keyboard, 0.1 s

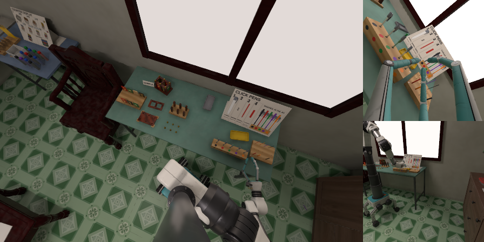R 475 1113 147, 5 14 99, 92 -40 1, 26, tips 0 -19 200, 17 10 199, -17 10 199. Base. Head 39 69. Camera 2039, 0 93 37, 100 0 0

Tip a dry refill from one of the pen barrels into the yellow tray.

> a1 f8 w2 i2 e2 j3
